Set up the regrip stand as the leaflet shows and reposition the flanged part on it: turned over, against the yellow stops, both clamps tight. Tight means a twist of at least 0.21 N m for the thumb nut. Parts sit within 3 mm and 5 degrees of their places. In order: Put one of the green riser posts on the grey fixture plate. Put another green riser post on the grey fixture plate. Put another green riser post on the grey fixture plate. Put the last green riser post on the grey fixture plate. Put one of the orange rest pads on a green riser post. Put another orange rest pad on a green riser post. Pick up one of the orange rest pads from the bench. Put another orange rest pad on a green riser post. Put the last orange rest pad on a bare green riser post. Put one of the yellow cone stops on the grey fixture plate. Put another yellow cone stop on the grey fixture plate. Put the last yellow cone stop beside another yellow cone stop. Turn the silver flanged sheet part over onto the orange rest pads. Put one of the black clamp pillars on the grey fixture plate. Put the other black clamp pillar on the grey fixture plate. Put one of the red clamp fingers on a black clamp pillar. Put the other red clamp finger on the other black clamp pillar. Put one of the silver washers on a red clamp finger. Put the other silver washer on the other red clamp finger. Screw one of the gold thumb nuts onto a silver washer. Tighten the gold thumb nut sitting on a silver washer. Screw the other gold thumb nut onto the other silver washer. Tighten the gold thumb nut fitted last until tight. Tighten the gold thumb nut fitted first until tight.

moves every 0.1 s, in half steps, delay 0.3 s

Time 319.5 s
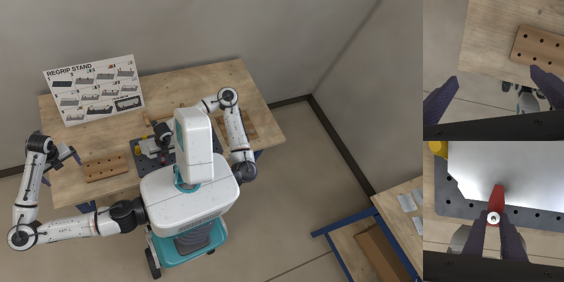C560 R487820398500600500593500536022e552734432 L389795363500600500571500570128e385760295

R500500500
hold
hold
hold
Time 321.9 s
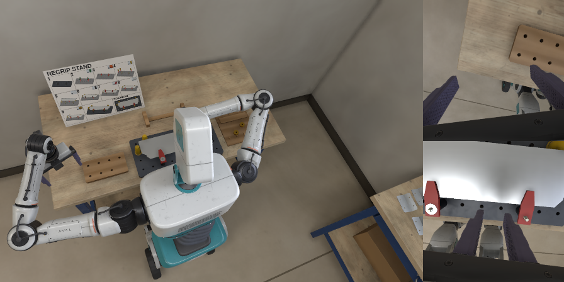C560 R519810413499600500595501531036e589733432 L389795363500600500571500570128e385760296

R582500538501504498500e584524459
R581500540501504498500
R581500542501504498500
R580502544501504498500
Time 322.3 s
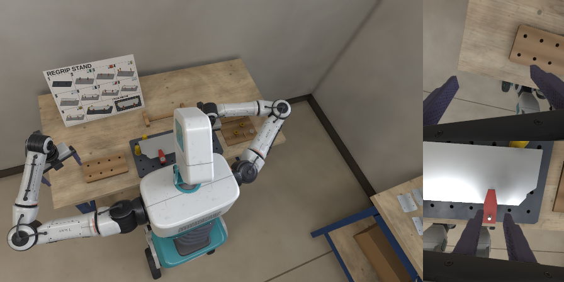C560 R537809421499600499596501528036e610738425 L389795363500600500571499570128e385760296

R581502542501504498500
R579500541501504498500
R580498540501504498500
R581498540501506498500
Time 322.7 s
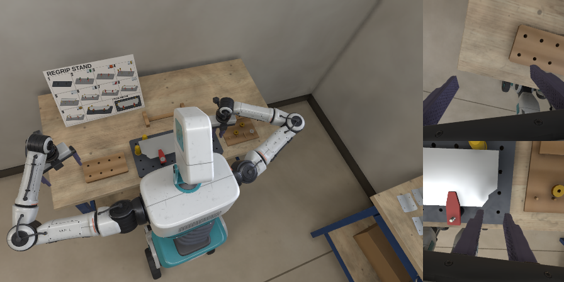C560 R554810430499600500597501525036e626745414 L389795363500600500571500570128e385760295

R581498540
R577500541501504498500
R577502541501504498500
R580502540501504498500
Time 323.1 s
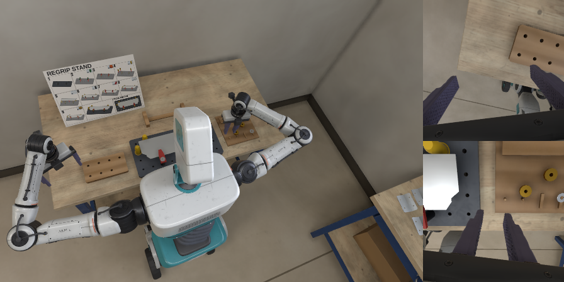C560 R572809439499600500598501522036e636752403 L389795363500600500571500570128e385760295

R581502540503504499500
R580502540503504499500
R576504538501504498500
R570510536500504500500
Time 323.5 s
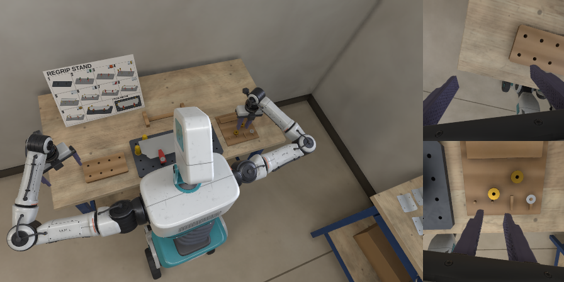C560 R590810447499600500598501519036e641756395 L389795363500600500571500570128e385760295

R554528529501504498500
R535550516e503514491 Le502500501
R515564505
R502566501
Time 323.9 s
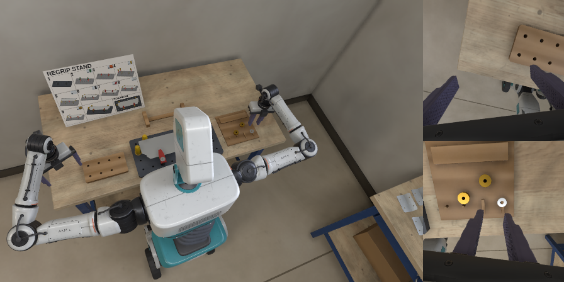C560 R606811455499600500599501516036e642758391 L389795363500600500571500570128e385760295

R498554499
R498538499
R498518499
hold
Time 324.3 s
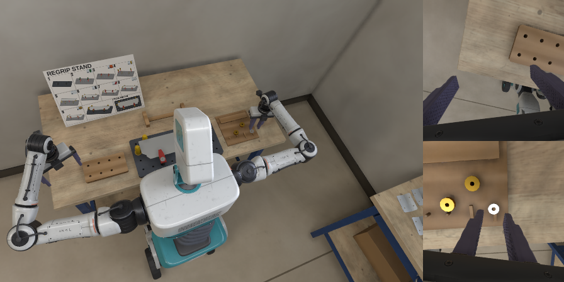C560 R609825456500600499599500516036e643760390 L389795363500600500571500570128e385760295

hold
R502510501
R503520503
R503524503
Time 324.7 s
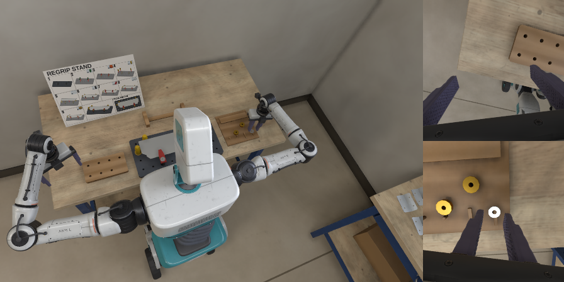C560 R609828456500600500599500516036e643760390 L389795363500600500571500570128e385760295

R501522503
R499516502
R499510502
hold
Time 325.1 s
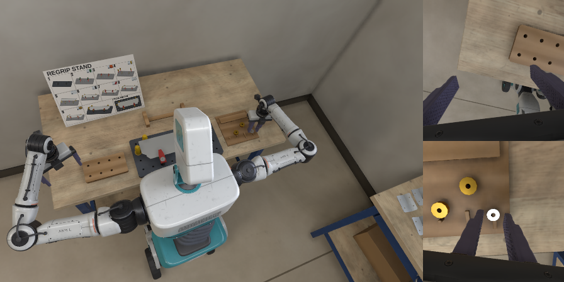C560 R609833457500600500599500516036e643760390 L389795363500600500571500570128e385760295

R502502501
hold
hold
hold
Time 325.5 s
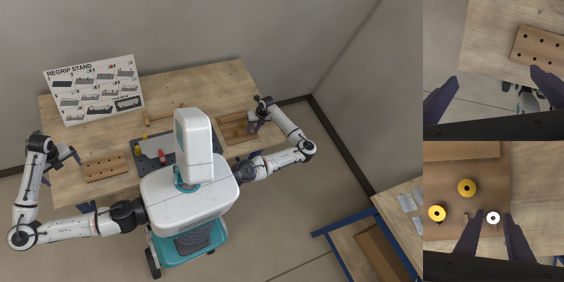C560 R609834457500600500599500516036e643760391 L389795363500600500571500570128e385760295

R498500499
R498502499500500500496
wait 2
R500500500500500500496
hold
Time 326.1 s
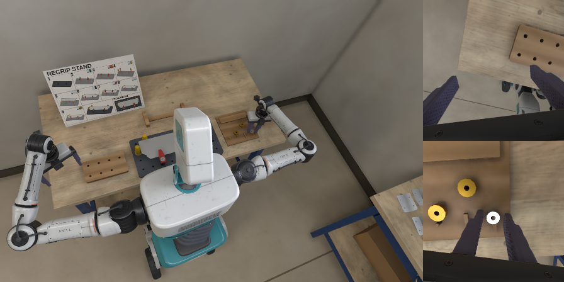C560 R609835457500600500599500516036e643760390 L389795363500600500571500570128e385760295

R499500502500500500496
hold
R500500500499500502496
hold
